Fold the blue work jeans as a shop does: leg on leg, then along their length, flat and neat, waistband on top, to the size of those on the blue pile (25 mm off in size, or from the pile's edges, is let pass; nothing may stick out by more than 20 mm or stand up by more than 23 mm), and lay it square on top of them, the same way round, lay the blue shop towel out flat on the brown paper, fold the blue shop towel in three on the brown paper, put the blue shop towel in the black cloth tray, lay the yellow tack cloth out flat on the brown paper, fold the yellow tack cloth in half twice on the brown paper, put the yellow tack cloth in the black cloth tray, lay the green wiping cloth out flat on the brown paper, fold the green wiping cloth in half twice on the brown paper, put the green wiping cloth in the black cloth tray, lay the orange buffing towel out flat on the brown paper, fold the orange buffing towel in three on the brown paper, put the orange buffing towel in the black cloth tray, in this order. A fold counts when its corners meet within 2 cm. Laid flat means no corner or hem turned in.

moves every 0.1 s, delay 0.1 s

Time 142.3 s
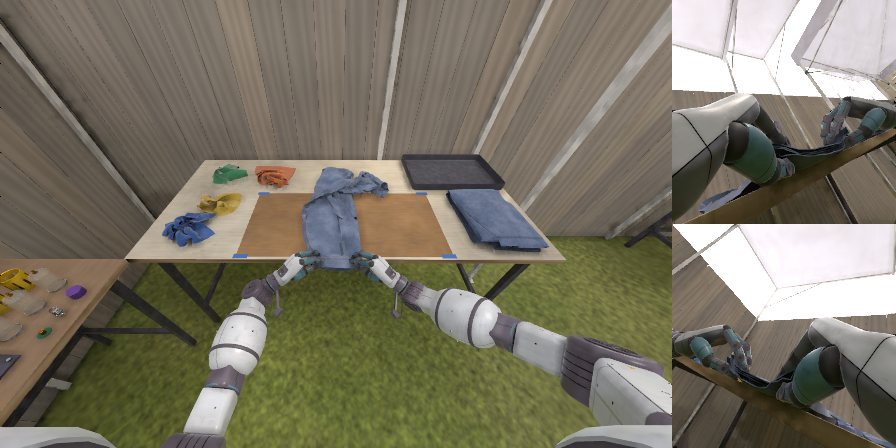C545 R516680381423536553472407524001t515544654i526565655m506567656e624626276 L481680383577536552472593477001t521456654i531434655m505435655e426662244 E500545

R501470514489500500500 L497472511489500500500
R501470514489500500500 L497471512489500500500e472492507
R502468515490500500500 L498467513490500500500
R502465517490501500500 L498464515491500500500
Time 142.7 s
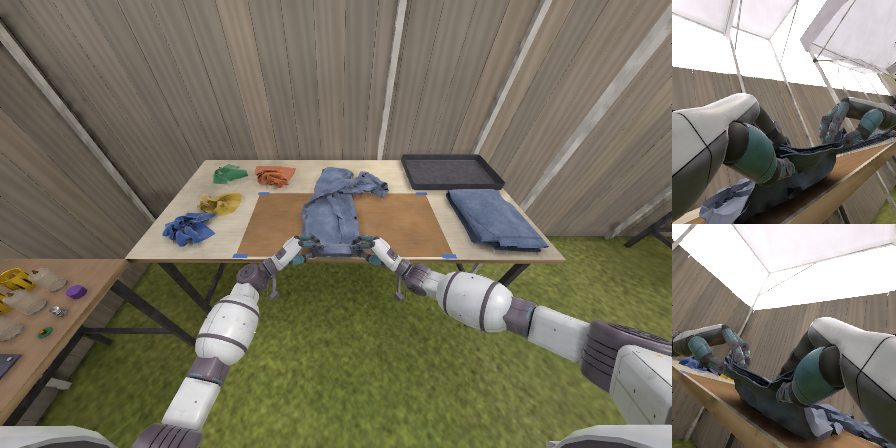C545 R517667387423544546473412538001t515544654i526565655m506567656e630617279 L481668389577544545472588462001t521456654i531434655m505435655e414659247 E500545

R502461519491501499500 L498461517491500500500e466484520
R502457521491500499500 L498457519491499500500
R502455522491500500500 L498455521491499500500
R502455522491500500500e510468517 L498454521491500500500e461471533
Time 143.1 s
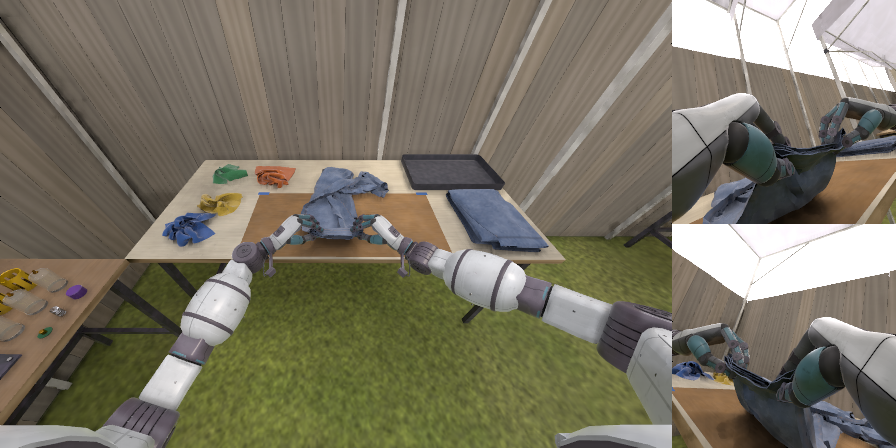C545 R517650396423550540472418550001t515544654i526565655m506567656e635607284 L481651396577550539472582450001t521456654i531434655m505435655e401652256 E500545

R503454522491500500500 L498453521491500500500
R503454522491500499500 L498453522492500500500
R502454522491501499500 L497453522492500500500e466458538
R502453522491501500500 L497453522491500500500
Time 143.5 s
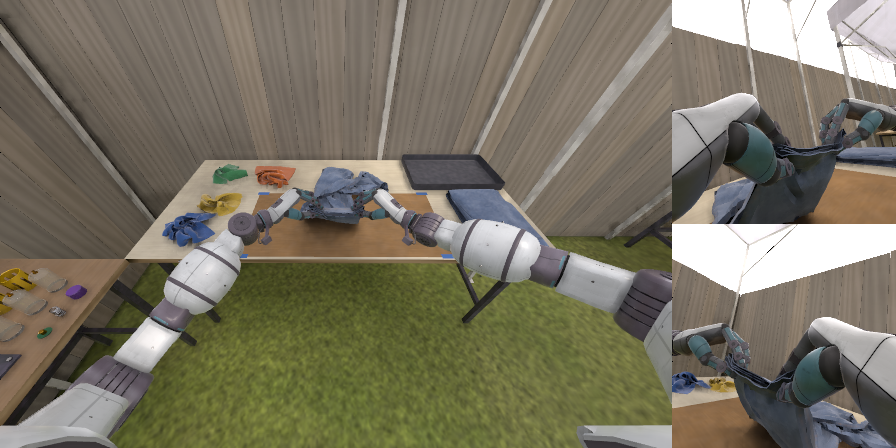C545 R517631404423555532472426561001t515544654i526564655m506567656e639593291 L482632405577555531472574439001t521456654i531434655m505435655e386639271 E500545

R502454522491500500500 L497453522491499500500m501510495
R502456522491500499500 L497455522491499500500
R502454522492500499500 L497454522492500500500
R502454521492501499500e498450518 L497453521492500501500i498520492
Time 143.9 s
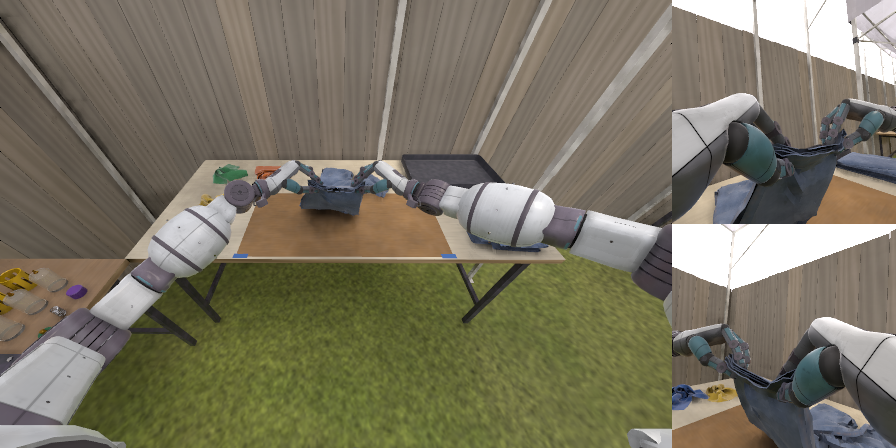C545 R517612414423558525473434570001t515544654i526564655m506567656e640575301 L481612415577559524472566430001t520456654i531434655m505435655e375620287 E500545

R502455519493501499500e497454515 L498453519493500501500
R502453516496500499500e497457511 L498452516496500500500
R502450513 L498451512m501510495
R502450511 L497449510e496470517
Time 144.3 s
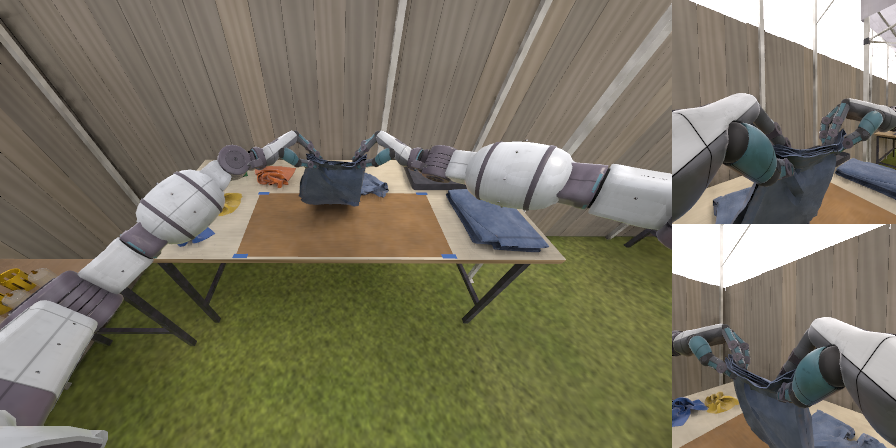C545 R517593421423560520473440575001t515544654i526564655m506567656e638555307 L481593422578560518472559425001t520456654i531435655m505435655e372606299 E500545

R502451511 L497449510
R501450512 L497449511m502510495
R502452512 L497452511
R502451512 L497450511
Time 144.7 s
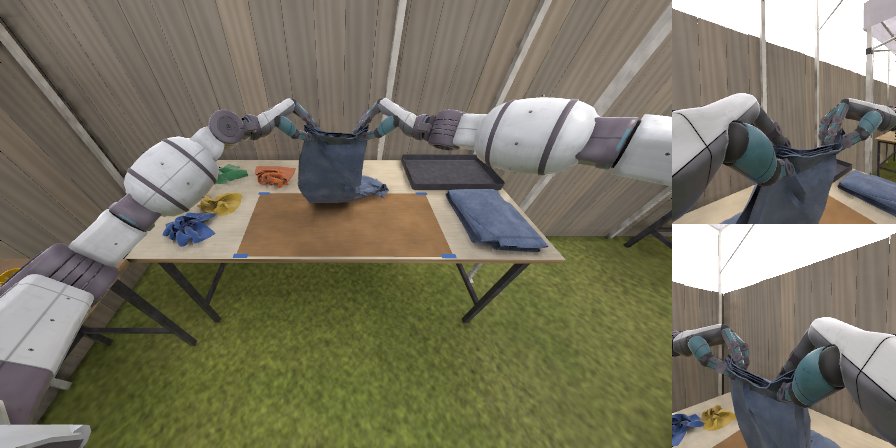C545 R517572427423560520473440575001t515544654i526564655m506567656e636538310 L481572427577560518472559425001t520456654i531435656m505436655e372595308 E500545

R502450511 L498448511e503471518
R502450511 L498448511
R501451510 L497448510
R502451510 L497448511
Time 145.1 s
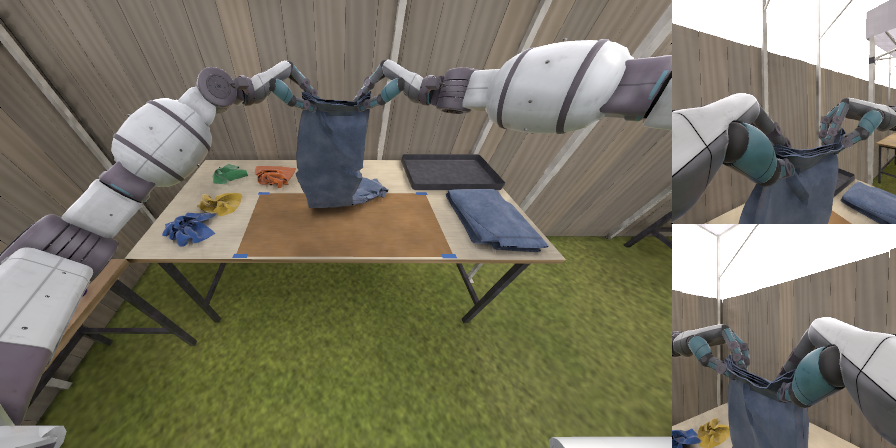C545 R517551431423560520473440575001t515544654i526564655m506567656e631520311 L481552432577561518472559425001t520456654i531435656m506436655e375584315 E500545

R502451511 L497448512
R502451512 L497448511e508468516
R502453511 L497451510
R502468507 L497467506
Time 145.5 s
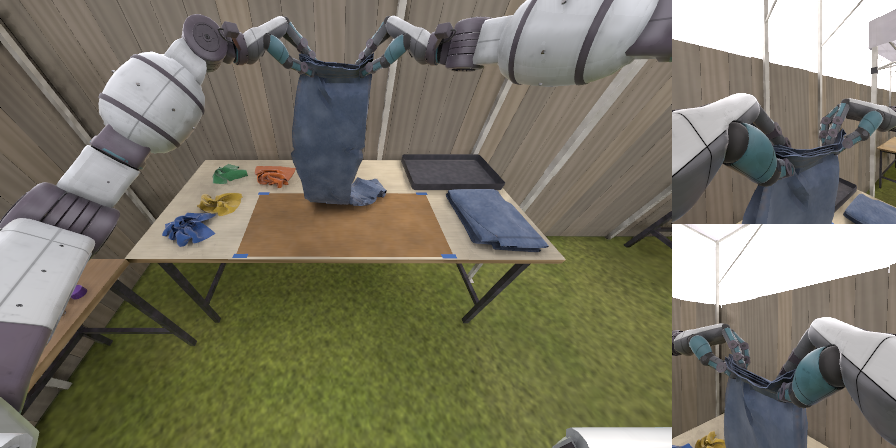C545 R517530436423560520472440575001t515544654i526564655m506567656e625503310 L481530437577561518471559425001t521456654i531435656m506436655e379572322 E500545

R502487502 L497486502
hold
hold
hold
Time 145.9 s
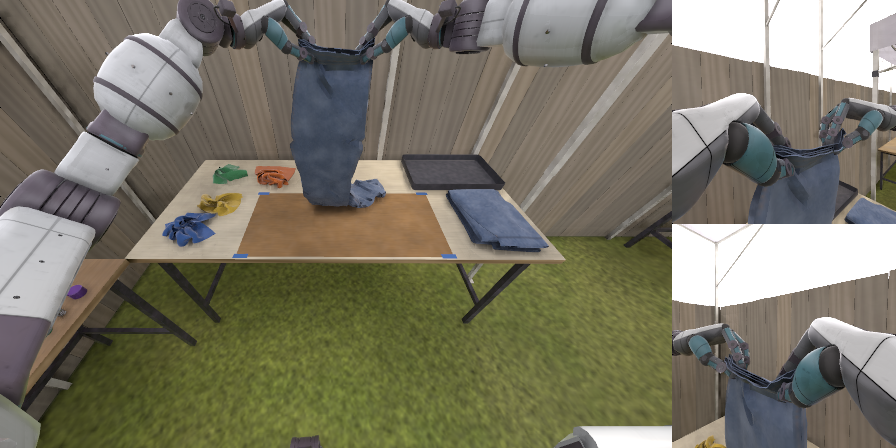C545 R517525437423560520472440575001t515544654i526564655m506567656e621498310 L481525438577561518472559425001t521456654i531435656m506436655e381567325 E500545

hold
B501500500
L497497499 B509500500
B522500500
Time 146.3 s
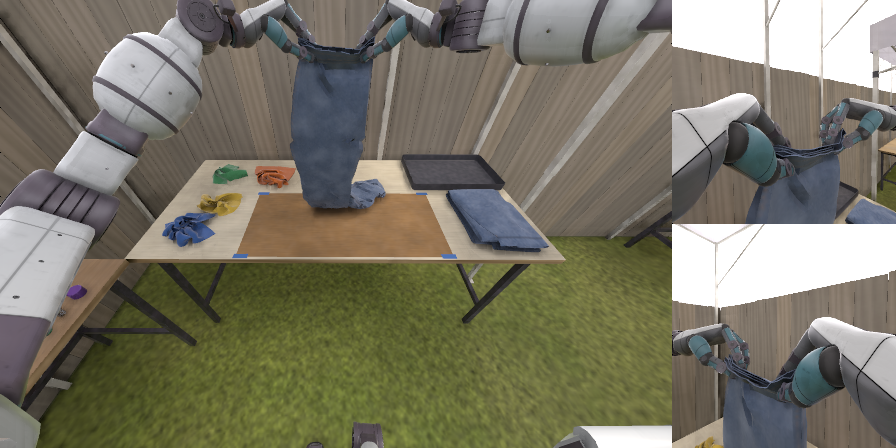C545 R517525437423560520472440575001t515544654i526564655m506567656e622498310 L481525438577561519472559425001t521456654i531435656m506436655e381567325 E500545

B536500500
B547500500
B556500500
B560500500
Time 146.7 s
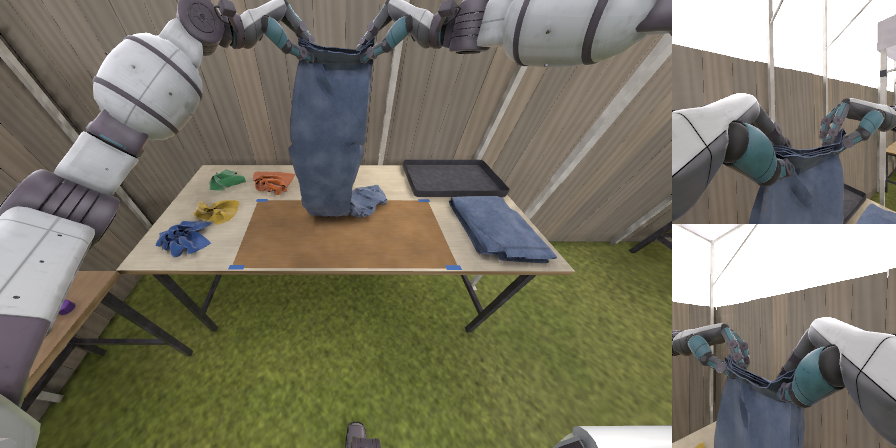C545 R517525437423560520473440575001t515544654i526564655m506567656e622498308 L481525438577561519472560425001t521456654i531435656m506436655e381567323 E500545

B559500500
R502496497 B554501500
B546501500
B535500500
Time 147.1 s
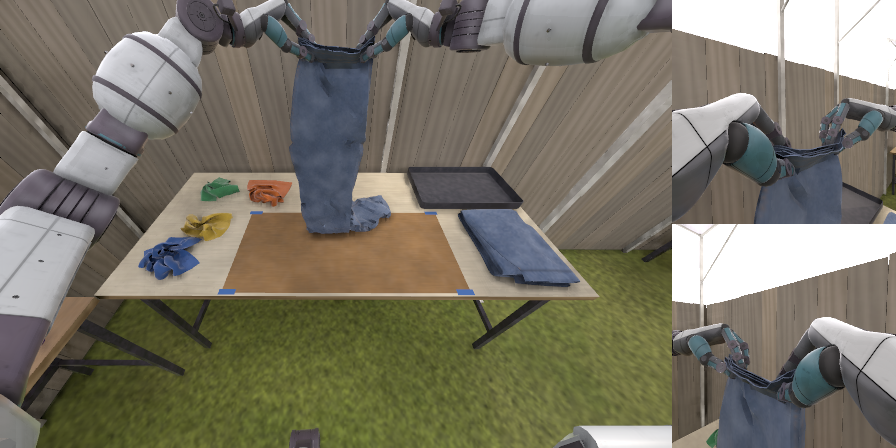C545 R517525437423560520472440575001t515545654i526564655m506567656e621497306 L481525438577561519472559425001t521456654i531435656m506436655e381567321 E500545

B521500500
B508500500
hold
hold
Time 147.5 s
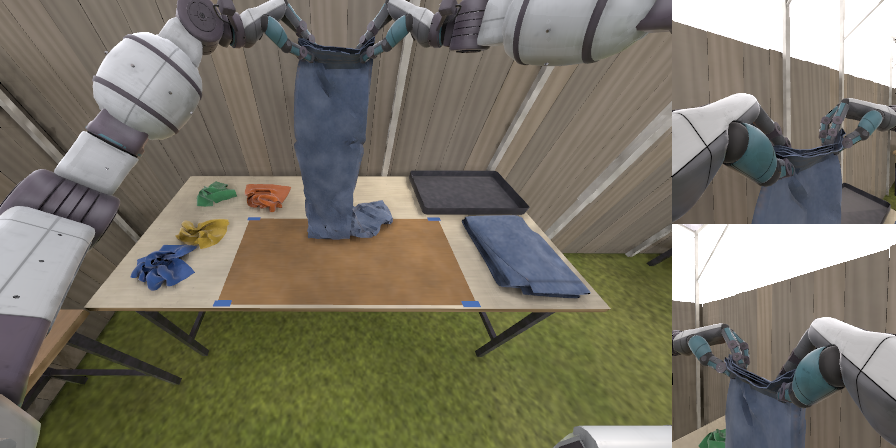C545 R517526437423561520472440575001t515545654i526564655m506567656e621497308 L481526438577561518472559424001t521456654i531435656m506436655e381567323 E500545

hold
hold
hold
hold
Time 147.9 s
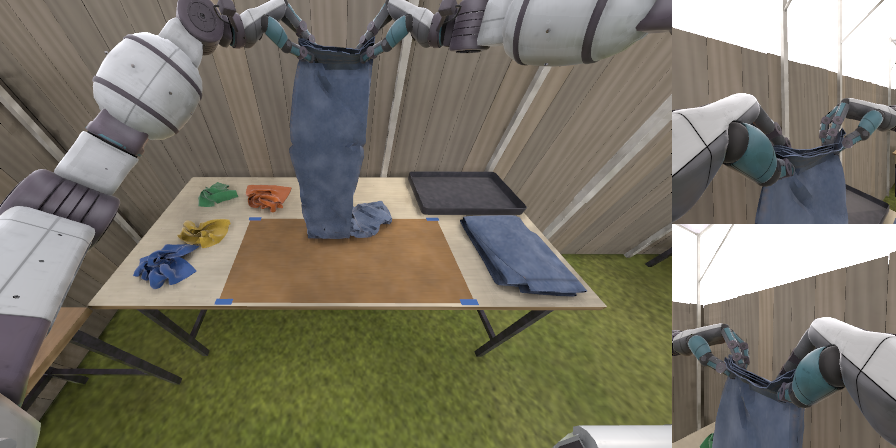C545 R517525437423560520472440575001t515545654i526564655m506567656e621498311 L481525438577561519472559425001t521456654i531435656m506436655e381567326 E500545

hold
hold
hold
R500499498500500500500 L500499498
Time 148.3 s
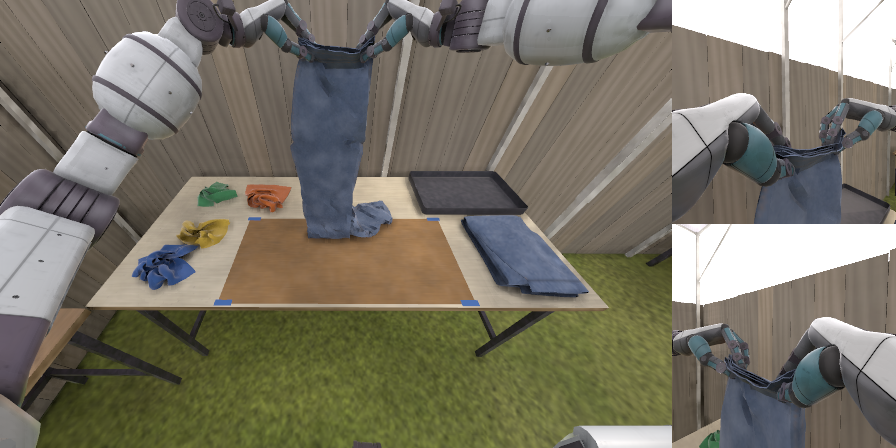C545 R517525437423560520472440575001t515544654i526564655m506567656e621497310 L481525438577561519472559425001t521456654i531435656m506436655e381567325 E500545

hold
L499501502 E500496
R500500501 E500476
E500445
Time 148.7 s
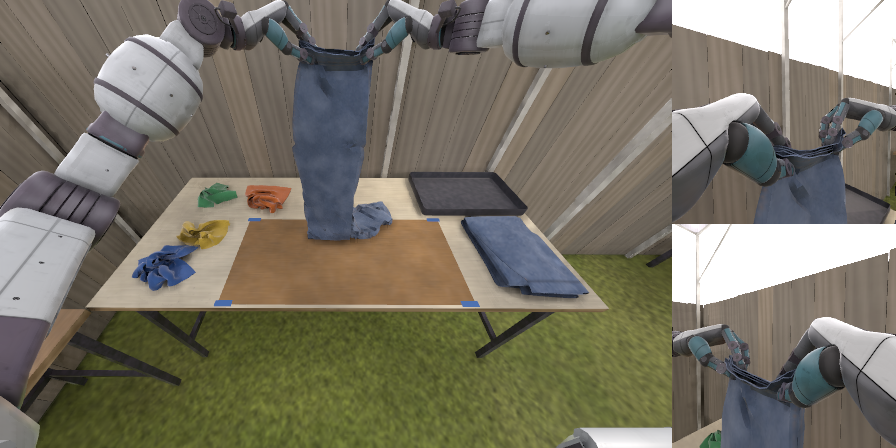C544 R517525437423560520473440575001t515544654i526564655m506567656e622498310 L481526438577561519472559425001t521456654i531435655m506436655e381568324 E500544

E500415
E500400
E500406
E500432
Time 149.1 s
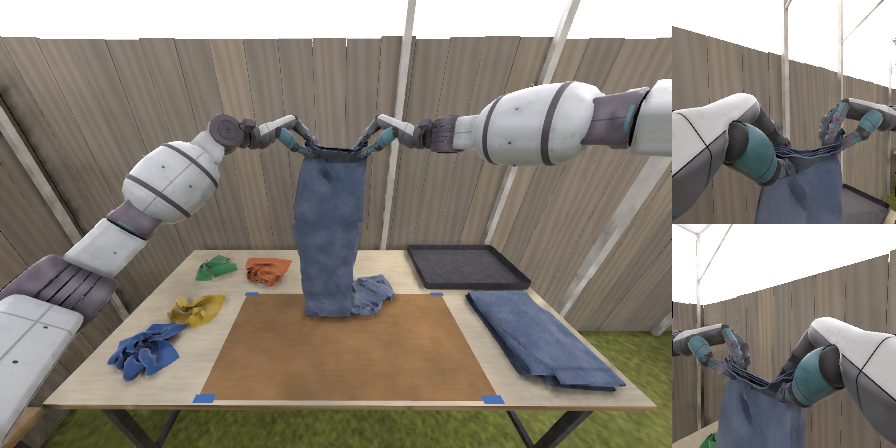C524 R517531435423560520473440575001t515544654i526564655m506567656e621504308 L481532436577561519472560425001t521456654i531435655m506436655e381574323 E500524

hold
hold
hold
hold
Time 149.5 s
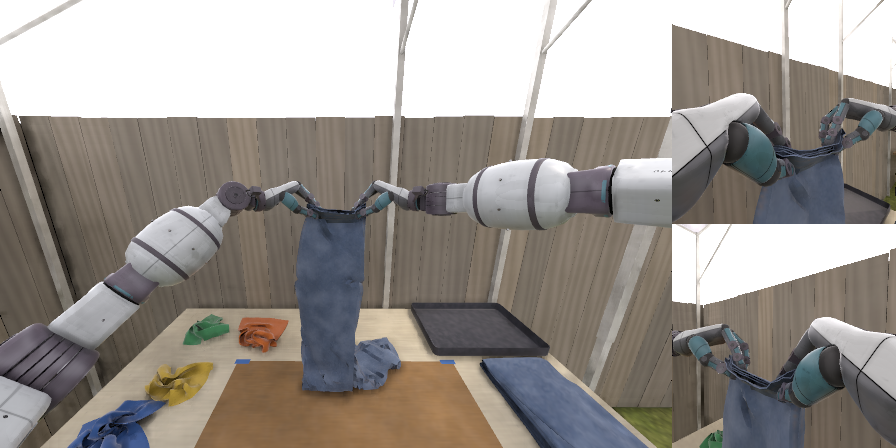C514 R517535435423560520473440575001t515544654i526564655m506567656e621508308 L481536435577561519472559425001t521456654i531435655m506436655e381578322 E500514

hold
hold
hold
hold
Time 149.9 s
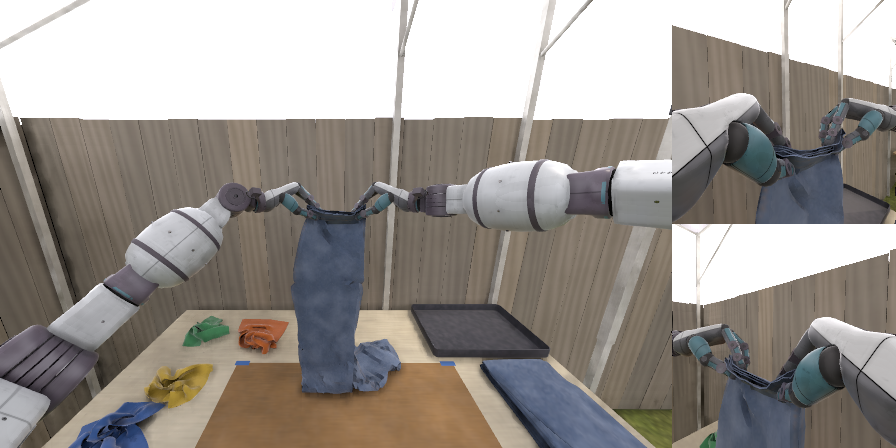C514 R517535435423560520473440575001t515545654i526564655m506567656e621508308 L481536436577561519472559425001t521456654i531435655m506436655e381578323 E500514

hold
hold
hold
hold
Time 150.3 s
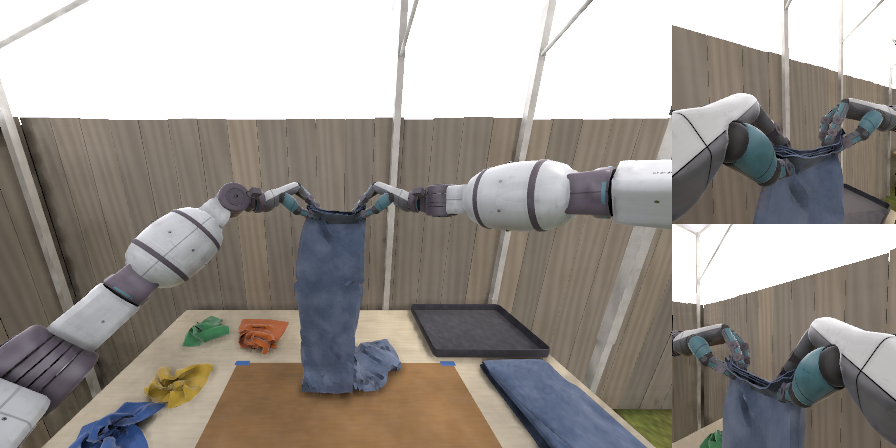C514 R517535435423560520473440575001t515545654i526564655m506567656e621508308 L481535436577561519472559425001t521456654i531435655m506436655e381578323 E500514

hold
hold
hold
hold
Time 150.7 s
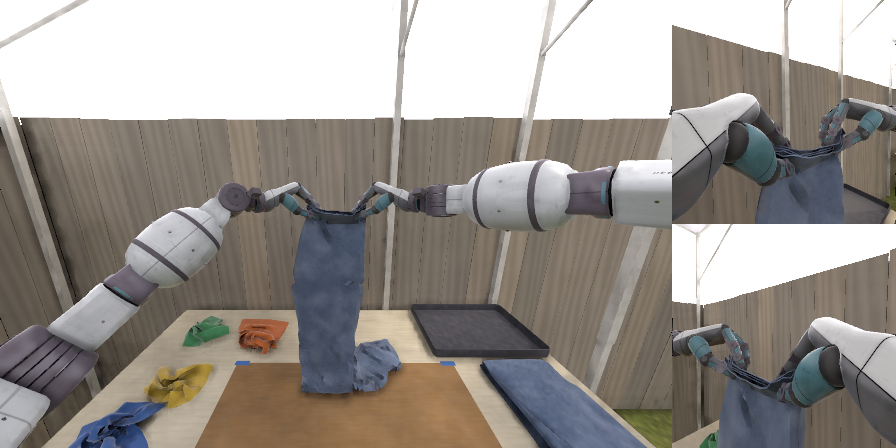C514 R517535435423560520473440575001t515545654i526564655m506567656e621508308 L481536436577561519472559425001t521456654i531435655m506436655e381578322 E500514

hold
hold
hold
hold
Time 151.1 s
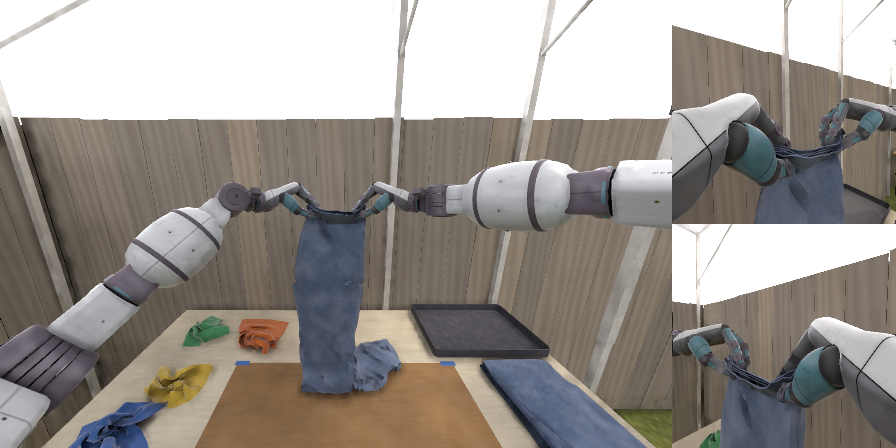C514 R517535435423560520473440575001t515545654i526564655m506567656e621508308 L481535436577561519472559425001t521456654i531435655m506436655e381578323 E500514

hold
hold
R501477499 L499476498
R501454499 L499453497
R500441496 L499440495
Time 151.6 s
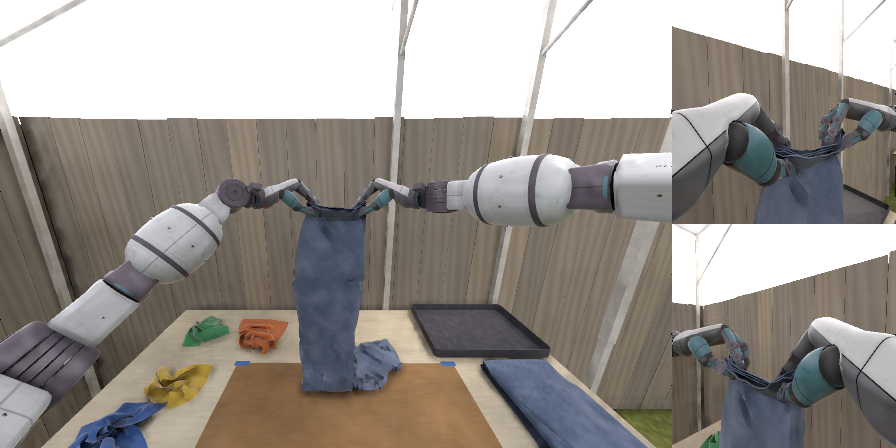C514 R517529434422560520473440575001t515545654i526564655m506567656e621506306 L482529435578560519472559425001t520456654i531435655m506436655e381576322 E500514

R500448495 L499446495e507465509
R501450497e487475492 L499448497
R501447499e490480492 L499445499
R502446500 L499445499
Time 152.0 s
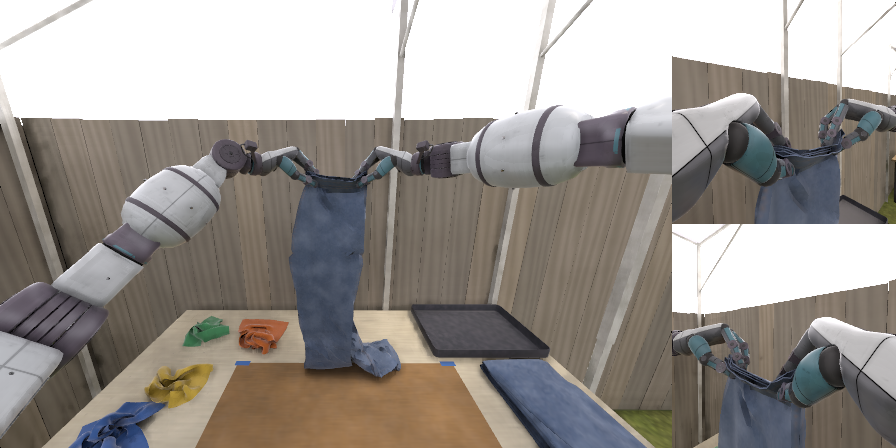C514 R517505434423560520472440575001t515545654i526564655m506567656e615492303 L481505434577560519472559425001t521456654i531435656m506436655e385561328 E500514

R503449499e484477493 L500448498
R502447498500501499500e485482495 L499447497e513464506
R501446497 L498446496
R501442495 L498441493
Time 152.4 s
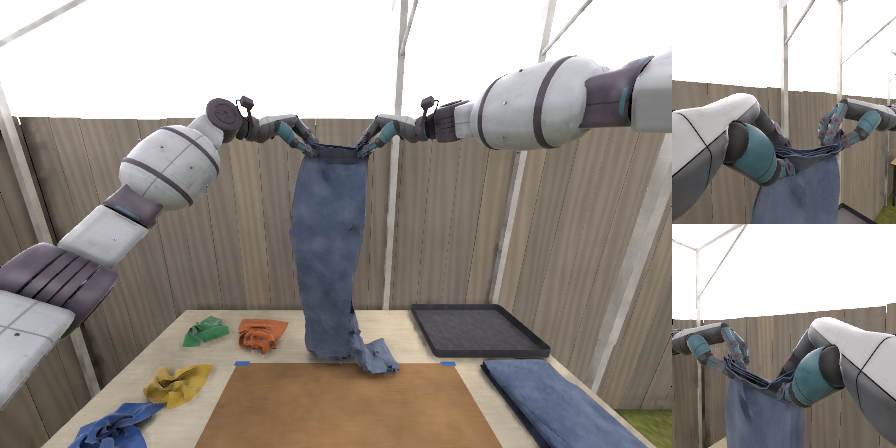C514 R517483433423561519472441576001t515545654i526564655m506567656e608483300 L482483433577561518471559424001t521456654i531435656m506436655e391546330 E500514

R502452493 L498451493
R502457493 L498455493
R502454492e486486495 L499453492
R502455492 L498455492e512463494
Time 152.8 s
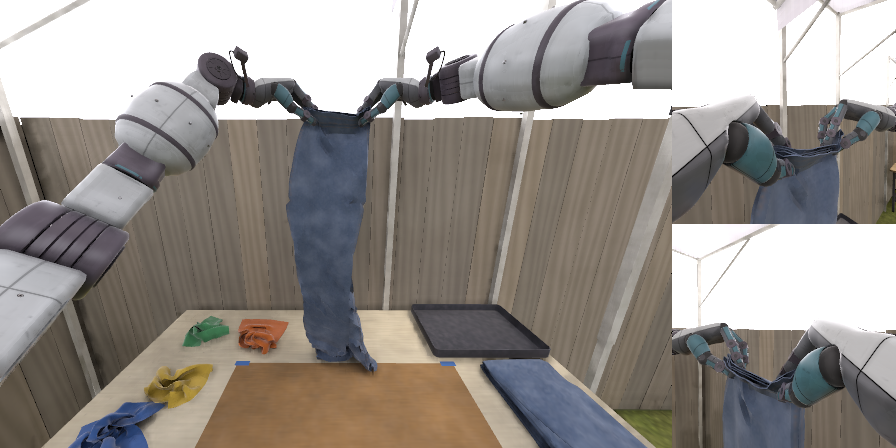C514 R517461430423561520472440575001t515545654i526564655m506567656e600475298 L482461430578560518471559425001t521456654i531435656m506436655e398530331 E500514

R502457491e485490499 L498457492
R501449488 L497449488
R501459489 L498458490500499501500
R501456491 L497456491
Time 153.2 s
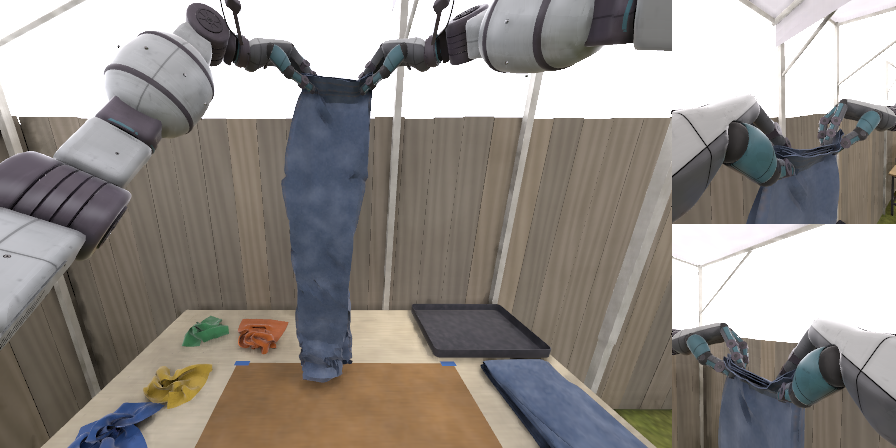C514 R517442427423561520472441576001t515544654i526564655m506567656e593470297 L482442427577561518471559424001t521456654i531435656m506436655e405514329 E500514

R501453492e477496507 L498452491
R501457492 L498456492
R502460493 L499458492
R502476495 L499476495
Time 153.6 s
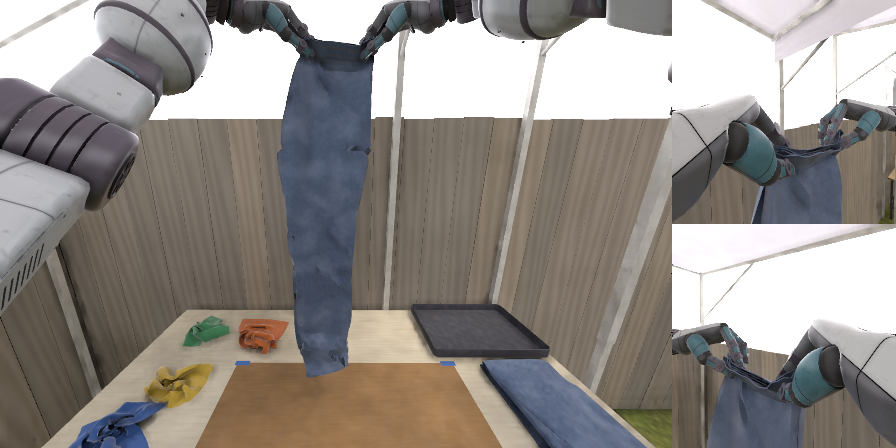C514 R517423423423561520472440575001t515545654i526564655m506567656e582469300 L481423424577561518471559425001t521456654i531435656m506436655e417496324 E500514

L498491498
hold
hold
hold
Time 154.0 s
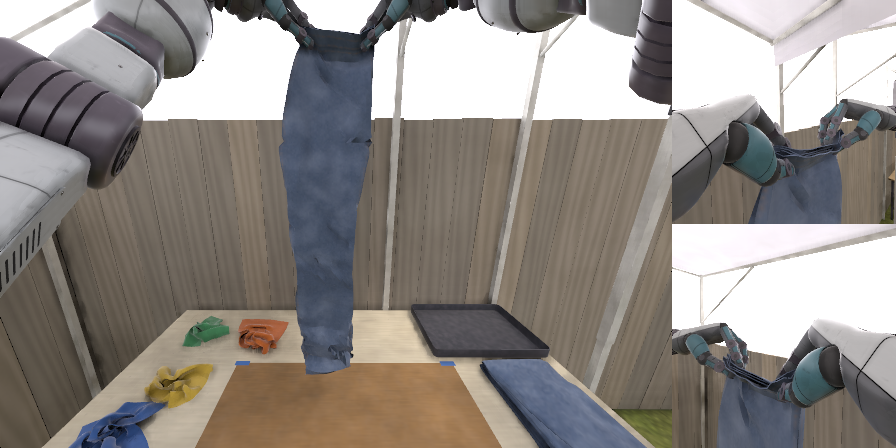C514 R517419423423561520473440576001t515545654i526564655m506567656e576469303 L482419423577561519472559424001t521456654i531435656m506436655e422488321 E500514

hold
hold
R502498497
hold
